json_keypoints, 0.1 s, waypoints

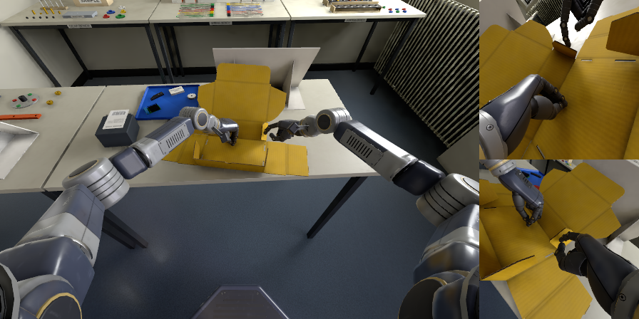R 616 -140 907, -5 24 -97, 90 43 6, 0, tips 33 79 95, 29 113 118, 5 40 64, -10 38 59, -22 37 55. L 666 34 866, 7 -6 -100, -70 70 -9, 0, tips 15 -49 122, 24 -47 124, 5 -46 123, -10 -43 56, -22 -42 51. Base. Head 0 52. Camera 107 -1 1463, 62 0 -78, 0 -100 0
{"right": {"points": [622.4, -168.9, 1023.7, 607.4, -144.2, 906.9, 625.4, -135.6, 908.1], "thumb": [32.7, 78.5, 94.8], "index": [29.4, 113.3, 118.5], "middle": [5.4, 40.0, 63.9], "ring": [-10.0, 37.7, 58.6], "little": [-22.0, 37.0, 54.7]}, "left": {"points": [658.3, 41.8, 985.5, 659.1, 41.1, 865.0, 673.2, 27.0, 866.9], "thumb": [15.2, -48.9, 121.6], "index": [23.6, -46.7, 124.0], "middle": [5.1, -46.2, 122.8], "ring": [-10.1, -43.0, 56.1], "little": [-21.8, -42.1, 51.2]}, "base": [0.0, 0.0, 0.000], "head": [0.002, 0.901]}

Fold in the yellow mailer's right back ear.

{"right": {"points": [631.7, -151.6, 1025.8, 614.2, -135.3, 907.8, 631.7, -125.6, 908.3], "thumb": [32.5, 77.7, 94.4], "index": [29.4, 111.0, 119.6], "middle": [5.4, 40.0, 63.8], "ring": [-10.0, 37.8, 58.4], "little": [-22.4, 37.2, 55.0]}, "left": {"points": [657.8, 43.0, 976.0, 657.5, 43.7, 855.5, 671.6, 29.6, 857.1], "thumb": [19.5, -75.6, 105.3], "index": [18.9, -32.7, 117.0], "middle": [4.7, -33.8, 114.7], "ring": [-10.2, -43.2, 55.8], "little": [-20.9, -41.1, 51.9]}, "base": [-0.6, 0.5, 0.000], "head": [0.004, 0.898]}
